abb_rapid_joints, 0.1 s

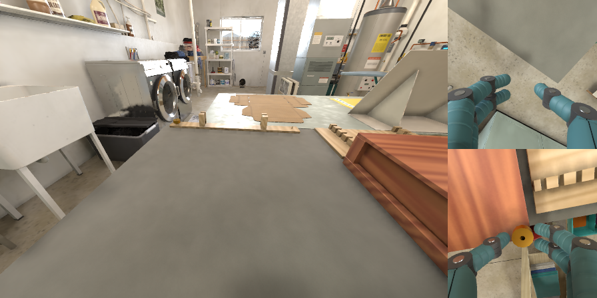R joints 52 125 -107 77 147 -52 -18, 89 -758 115, 0 0 -100, 71 -70 0, 32, tips 0 -25 145, 12 23 146, -12 24 147. L joints 99 62 -93 109 -85 71 -118, 436 173 111, 0 0 -100, -100 8 0, 31, tips 0 25 146, 12 -23 146, -12 -24 147. Torso joints 475. Base. Head -30 32. Camera 186 -45 249, 73 -42 -53, -50 -87 0
T_ROB_R: MoveAbsJ [52.0,125.4,-107.1,77.0,146.7,-51.9,-17.8], vmax, fine, tool0;
T_ROB_R: g_MoveTo 31.5;
T_ROB_R: Set_thumb [0.0,-25.3,145.4];
T_ROB_R: Set_index [11.5,23.2,146.2];
T_ROB_R: Set_middle [-11.5,23.5,146.6];
T_ROB_L: MoveAbsJ [98.7,61.8,-92.8,109.5,-85.2,71.1,-117.7], vmax, fine, tool0;
T_ROB_L: g_MoveTo 30.9;
T_ROB_L: Set_thumb [0.0,24.5,145.8];
T_ROB_L: Set_index [11.5,-23.4,146.3];
T_ROB_L: Set_middle [-11.5,-23.5,146.5];
Set_torso [474.9];
Set_base [0.0,0.0,0.0];
Set_head [-29.9,32.0];

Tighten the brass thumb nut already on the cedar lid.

T_ROB_R: MoveAbsJ [52.0,125.5,-107.0,77.3,146.6,-51.8,-17.6], vmax, fine, tool0;
T_ROB_R: g_MoveTo 31.6;
T_ROB_R: Set_thumb [0.0,-25.3,145.3];
T_ROB_R: Set_index [11.5,23.3,146.1];
T_ROB_R: Set_middle [-11.5,23.6,146.5];
T_ROB_L: g_MoveTo 30.7;
T_ROB_L: Set_thumb [0.0,24.4,145.9];
T_ROB_L: Set_index [11.5,-23.5,146.3];
T_ROB_L: Set_middle [-11.5,-23.4,146.4];
Set_base [-0.1,0.2,0.0];
Set_head [-29.8,32.1];
